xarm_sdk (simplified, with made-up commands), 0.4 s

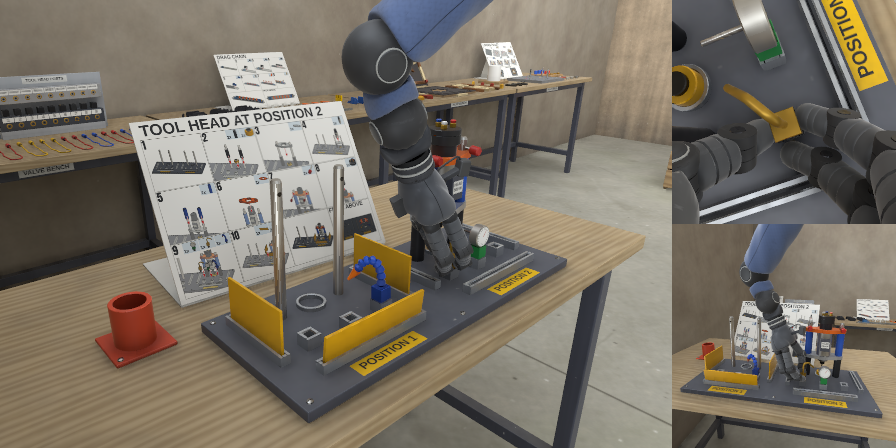R 756 -262 853, 5 -44 -89, -97 21 -15, 8, tips 0 -18 176, 15 17 178, -15 8 176. Base. Camera 180 291 1213, 80 -48 -36, -51 -86 0
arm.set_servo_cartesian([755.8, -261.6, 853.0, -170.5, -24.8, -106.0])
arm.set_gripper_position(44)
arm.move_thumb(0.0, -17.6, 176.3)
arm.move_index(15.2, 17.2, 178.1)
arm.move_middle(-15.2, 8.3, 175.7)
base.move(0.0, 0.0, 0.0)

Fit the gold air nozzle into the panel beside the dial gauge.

arm.set_servo_cartesian([753.5, -260.0, 876.3, -170.5, -24.8, -106.0])
arm.set_gripper_position(91)
arm.move_thumb(0.0, -22.0, 175.3)
arm.move_index(15.2, 21.7, 177.3)
arm.move_middle(-15.2, 12.4, 175.6)
base.move(0.1, 0.0, 0.0)
